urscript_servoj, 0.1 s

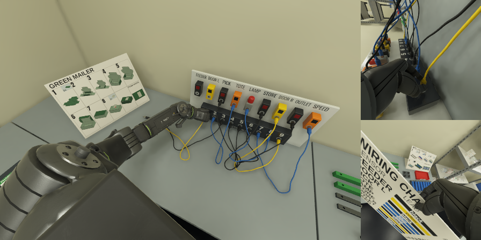R joints 5 126 -26 41 137 -81 -21, 289 -726 1403, -16 11 -98, 83 -52 -19, 0, tips 13 34 104, 18 43 105, 4 43 104, -11 42 102, -23 42 91. L joints 29 31 -26 61 -99 34 67, 650 290 907, 71 19 -68, -25 97 0, 1, tips 12 -31 104, 13 -51 105, 6 -38 52, -8 -36 47, -18 -35 43. Torso joints 872. Base. Head 37 49. Camera 117 46 1539, 52 40 -75, 60 -80 0
servoj([0.0922, 2.1960, -0.4538, 0.7140, 2.3986, -1.4153, -0.3721]) # right
rq_move(255) # right
set_thumb([0.013, 0.034, 0.104]) # right
set_index([0.018, 0.043, 0.105]) # right
set_middle([0.004, 0.043, 0.104]) # right
set_ring([-0.011, 0.042, 0.102]) # right
set_little([-0.023, 0.042, 0.091]) # right
servoj([0.4982, 0.5431, -0.4498, 1.0647, -1.7275, 0.5965, 1.1613]) # left
rq_move(253) # left
set_thumb([0.012, -0.031, 0.104]) # left
set_index([0.013, -0.051, 0.105]) # left
set_middle([0.006, -0.038, 0.052]) # left
set_ring([-0.008, -0.036, 0.047]) # left
set_little([-0.018, -0.035, 0.043]) # left
set_torso([0.872])
set_base([0.000, 0.000, 0.0000])
set_head([0.6485, 0.8503])

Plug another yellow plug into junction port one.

servoj([0.0877, 2.1977, -0.4509, 0.7129, 2.3998, -1.4164, -0.3708]) # right
set_thumb([0.015, 0.064, 0.087]) # right
set_index([0.015, 0.022, 0.093]) # right
set_middle([0.004, 0.036, 0.101]) # right
set_ring([-0.010, 0.038, 0.100]) # right
servoj([0.5215, 0.5285, -0.4487, 1.0238, -1.7113, 0.6061, 1.1303]) # left
rq_move(252) # left
set_thumb([0.012, -0.030, 0.104]) # left
set_index([0.013, -0.052, 0.105]) # left
set_ring([-0.009, -0.035, 0.047]) # left
set_little([-0.018, -0.034, 0.044]) # left
set_base([0.000, 0.000, -0.0001])
